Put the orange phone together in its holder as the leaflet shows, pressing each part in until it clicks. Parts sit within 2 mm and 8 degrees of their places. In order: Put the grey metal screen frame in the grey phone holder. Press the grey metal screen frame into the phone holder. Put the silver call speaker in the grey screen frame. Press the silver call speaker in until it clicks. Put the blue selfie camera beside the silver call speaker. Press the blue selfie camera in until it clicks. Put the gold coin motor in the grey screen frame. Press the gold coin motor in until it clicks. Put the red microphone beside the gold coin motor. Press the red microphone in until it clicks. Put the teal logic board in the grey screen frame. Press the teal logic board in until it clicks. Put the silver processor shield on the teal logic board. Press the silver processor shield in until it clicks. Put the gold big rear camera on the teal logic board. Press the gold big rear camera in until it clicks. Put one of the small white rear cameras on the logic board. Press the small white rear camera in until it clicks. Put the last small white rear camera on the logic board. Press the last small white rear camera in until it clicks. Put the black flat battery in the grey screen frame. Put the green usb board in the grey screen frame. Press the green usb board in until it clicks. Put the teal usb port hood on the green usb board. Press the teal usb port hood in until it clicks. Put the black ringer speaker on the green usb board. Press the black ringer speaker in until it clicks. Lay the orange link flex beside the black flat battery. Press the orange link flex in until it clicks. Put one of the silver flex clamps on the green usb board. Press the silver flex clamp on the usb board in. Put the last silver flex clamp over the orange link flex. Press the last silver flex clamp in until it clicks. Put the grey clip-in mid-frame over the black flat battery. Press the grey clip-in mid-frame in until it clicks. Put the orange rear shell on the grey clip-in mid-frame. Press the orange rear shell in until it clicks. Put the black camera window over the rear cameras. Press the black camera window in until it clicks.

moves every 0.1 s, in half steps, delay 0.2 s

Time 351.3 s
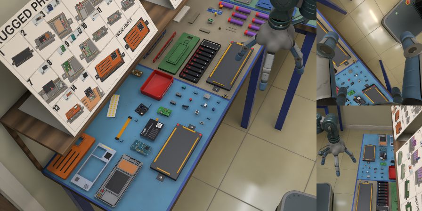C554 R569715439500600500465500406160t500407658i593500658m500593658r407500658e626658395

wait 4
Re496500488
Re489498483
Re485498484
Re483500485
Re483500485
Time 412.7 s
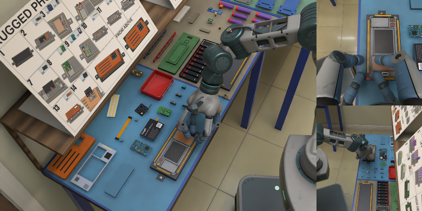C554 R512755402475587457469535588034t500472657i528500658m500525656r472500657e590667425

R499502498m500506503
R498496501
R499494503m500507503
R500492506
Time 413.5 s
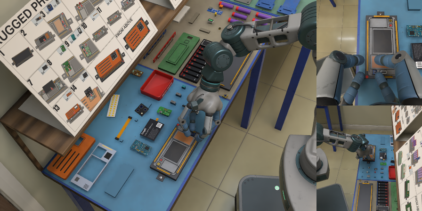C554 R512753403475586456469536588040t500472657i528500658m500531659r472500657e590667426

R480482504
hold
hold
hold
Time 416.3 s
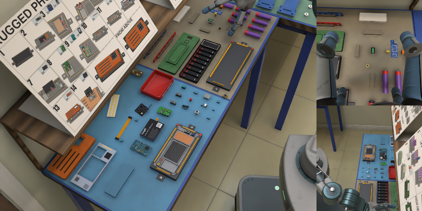C554 R548744537450582526585541534160t500406658i593500657m500593657r407500657e612677458

hold
hold
hold
hold
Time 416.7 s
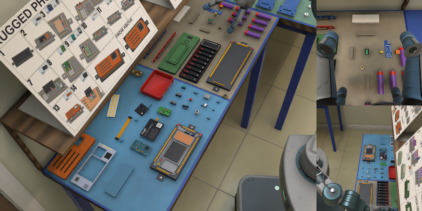C554 R549744540450582529586541531160t500406658i593500657m500593657r407500657e612677459

R503500492499500498500t500512500i488500500m500488500r512500500
R508502483498500496500
R511510476498500494500t500510500i489500500m500489500r511500500
R514520472497500493500t500510499i489500499m500490499r511500499
R512526473497500493500t500511500i489500500m500489500r511500500
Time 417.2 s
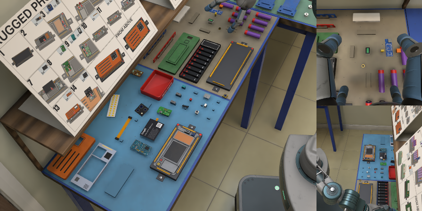C554 R550744538451583529586540531149t500416658i585500658m500584658r415500658e612676458

R512528473495500493500t500511500i489500500m500489500r511500500
R510528478496500495500t500512500i488500500m500488500r512500500
R506524489498500496500t500511500i489500500m500489500r512500500
R502514495t500511500i489500500m500489500r511500500
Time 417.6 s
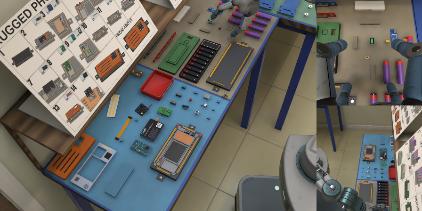C554 R553749532455586526588537530124t500429658i572500658m500572658r428500658e613674454

R501506497t500511500i488500500m500488500r512500500
Rt500512500i488500500m500488500r512500500
Rt500512500i488500500m500488500r512500500
Rt500512500i488500500m500488500r512500500
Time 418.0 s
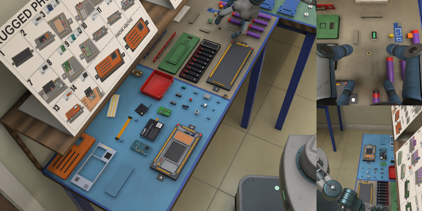C554 R554753530457586526589535530096t500443658i559500658m500558658r442500658e613674454

R498500501t500513500i488500500m500488500r512500500
R494502502t500513500i487500500m500487500r513500500
R493502503t500513500i487500500m500487500r513500500
R493502503t500513500i487500500m500487500r513500500
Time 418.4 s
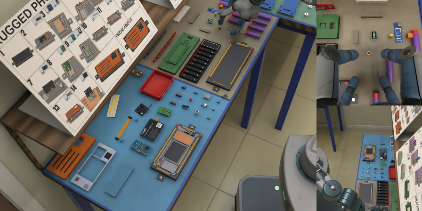C554 R554753531457586526589535530066t500459658i544500658m500544658r456500658e613674454

R493502503t500513500i487500500m500487500r513500500
R493502505t500513500i487500500m500487500r513500500
R493504505t500506499i487500499m500487499r513500499
R494504502t500504499i494500499m500494499r506500499
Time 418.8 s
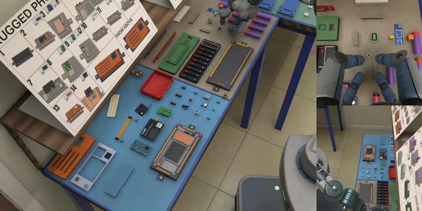C554 R552753531457586526589535530034t500476658i529500658m500529658r472500658e612675455

R494502502t500502499
R493500503t500505498i496500497m500496497r504500497
R493502505t500501500i497500500m500498500r502500500
R493504505t500502499i495500498m500494498r505500498
